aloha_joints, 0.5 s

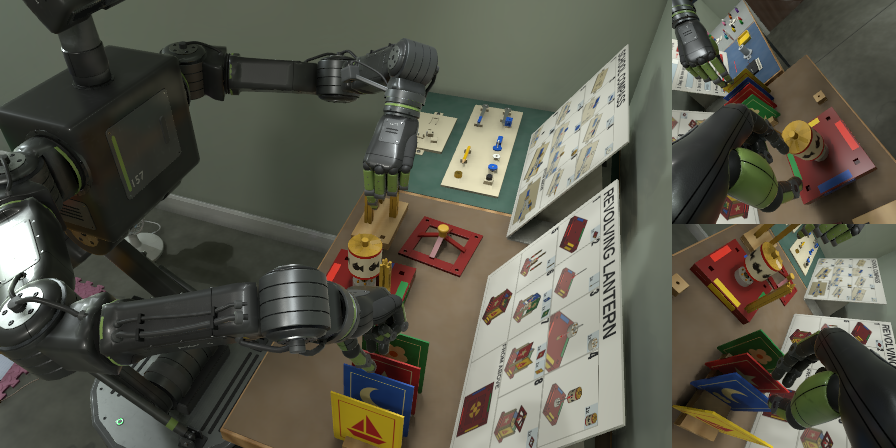R joints 92 41 -74 61 113 -78 -76, 615 -235 951, 31 0 -95, 0 100 0, 14, tips 14 32 124, 23 62 125, 6 61 125, -10 40 66, -21 39 59. L joints 83 25 -55 75 99 -91 -38, 520 65 968, 0 0 -100, 0 100 0, 17, tips 15 -25 124, 15 -69 126, 6 -44 74, -10 -40 66, -21 -39 60. Torso joints 293. Base. Camera 747 -643 1540, -30 70 -65, 92 38 -2
[1.448, 0.431, -0.953, 1.316, 1.731, -1.592, -0.672, 0.17, 0.015, -0.025, 0.124, 0.015, -0.069, 0.126, 0.006, -0.044, 0.074, -0.010, -0.040, 0.066, -0.021, -0.039, 0.060, 1.605, 0.713, -1.289, 1.057, 1.965, -1.362, -1.329, 0.15, 0.014, 0.032, 0.124, 0.023, 0.062, 0.125, 0.006, 0.061, 0.125, -0.010, 0.040, 0.066, -0.021, 0.039, 0.059, 0.293, 0.000, 0.000, 0.000]

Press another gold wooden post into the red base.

[1.402, 0.593, -0.922, 1.467, 1.795, -1.615, -0.668, 0.18, 0.015, -0.024, 0.124, 0.015, -0.069, 0.125, 0.006, -0.043, 0.074, -0.010, -0.040, 0.066, -0.021, -0.039, 0.059, 1.603, 0.713, -1.289, 1.058, 1.965, -1.360, -1.329, 0.15, 0.015, 0.032, 0.124, 0.023, 0.062, 0.125, 0.006, 0.061, 0.125, -0.010, 0.040, 0.066, -0.021, 0.039, 0.059, 0.294, 0.000, 0.000, 0.000]
